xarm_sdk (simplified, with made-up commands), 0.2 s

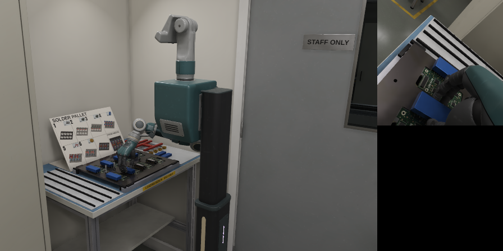R 417 -41 50, 0 1 -100, 0 100 1, 24, tips 15 27 124, 23 66 125, 7 66 125, -10 43 56, -22 42 51. Base. Camera -653 1017 669, 54 -80 -26, -83 -56 2
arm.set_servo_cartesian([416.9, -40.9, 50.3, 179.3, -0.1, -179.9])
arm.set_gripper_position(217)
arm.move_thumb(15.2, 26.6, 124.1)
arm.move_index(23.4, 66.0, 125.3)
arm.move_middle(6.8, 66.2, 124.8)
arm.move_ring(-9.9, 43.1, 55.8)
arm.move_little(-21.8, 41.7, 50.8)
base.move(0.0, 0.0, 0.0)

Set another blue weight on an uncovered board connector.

arm.set_servo_cartesian([416.9, -40.8, 49.9, 179.4, -0.1, -179.9])
arm.set_gripper_position(88)
arm.move_thumb(16.2, 34.6, 122.1)
arm.move_index(23.4, 62.0, 124.3)
arm.move_middle(5.8, 62.2, 123.8)
arm.move_ring(-10.2, 42.5, 56.1)
arm.move_little(-21.2, 41.3, 51.0)
base.move(0.1, 0.0, 0.0)
